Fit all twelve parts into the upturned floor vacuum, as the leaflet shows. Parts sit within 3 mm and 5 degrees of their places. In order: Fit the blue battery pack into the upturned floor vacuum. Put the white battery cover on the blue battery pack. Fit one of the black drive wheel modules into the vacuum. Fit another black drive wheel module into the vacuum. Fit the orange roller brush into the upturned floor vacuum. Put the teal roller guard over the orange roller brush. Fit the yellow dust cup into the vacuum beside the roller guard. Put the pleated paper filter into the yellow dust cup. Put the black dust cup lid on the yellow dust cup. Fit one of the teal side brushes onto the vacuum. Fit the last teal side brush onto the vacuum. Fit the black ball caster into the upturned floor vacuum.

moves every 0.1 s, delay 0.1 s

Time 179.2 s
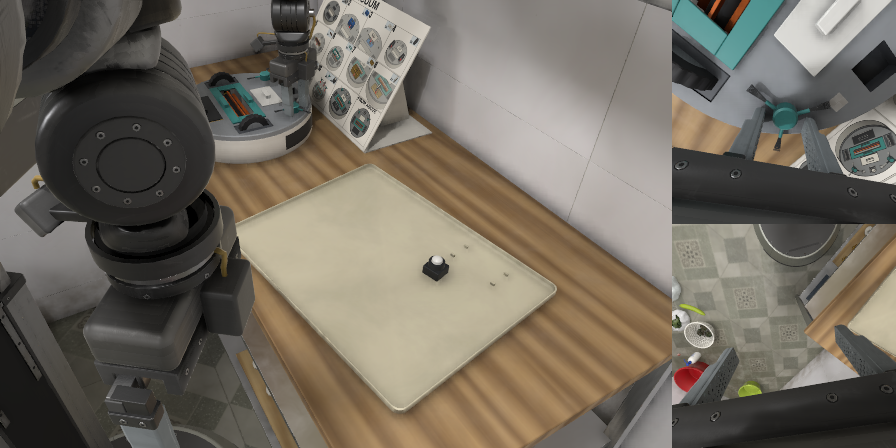C540 R476587304500600500516500599110e483501246 L478649526501600500556500583043e441530514

L500483499
L502478497500501500500e488492502
L506479490
L510485482
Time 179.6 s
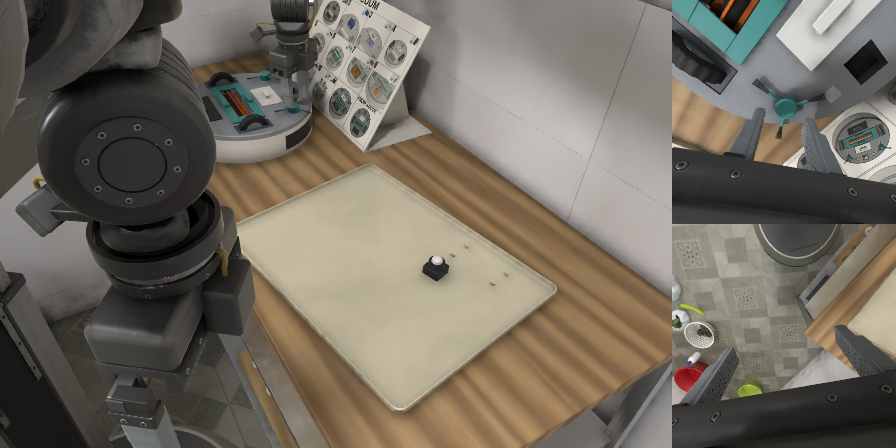C540 R476587304500600500516500599110e483501246 L479642525501600500557500582043e438527515

L515492473500501501500
L521497465500502501500
L527500456500503500500
L530501451500503500500
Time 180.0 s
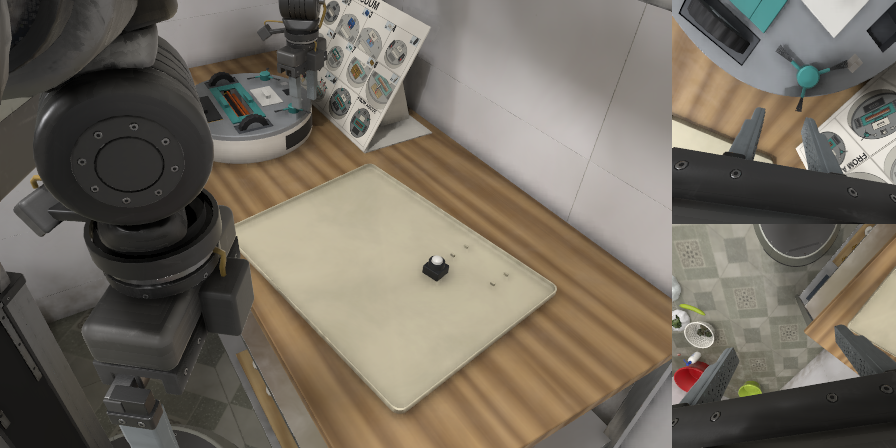C540 R476587304500600500516500599110e482501246 L484639516500600500558500581043e438528515

L531500448500503500500
L531500448500503500500
L531500447500503500500e536516489
L531501447
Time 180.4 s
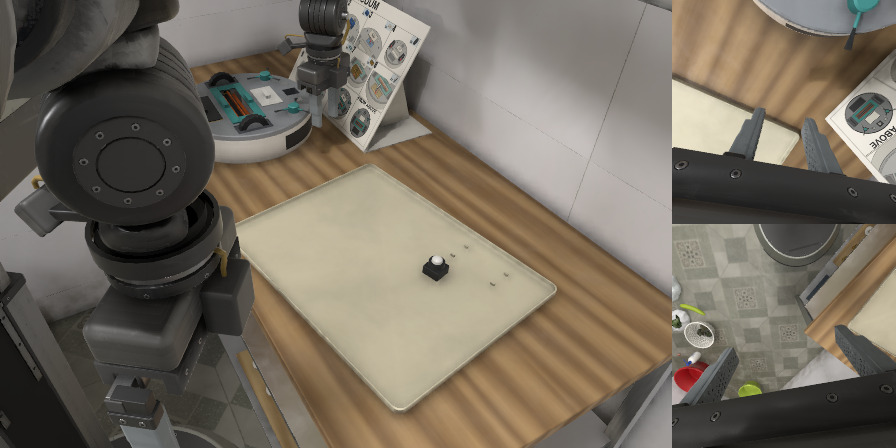C540 R476587304500600500516500599110e482501246 L495639497501600500561500579043e448534512

L532500446500503500500
L530501447500503500500
L531499446500503500500
L530499447500503500500e544514474
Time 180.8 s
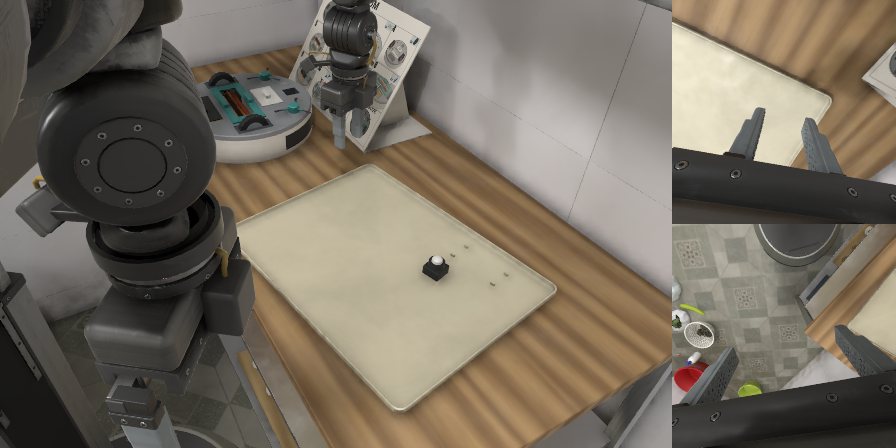C540 R476587304500600500516500599110e483501246 L509639474501600500564500577043e463540506

L531500446500503500500
L532501446500503500500
L532501445500503500500
L531500446500503500500
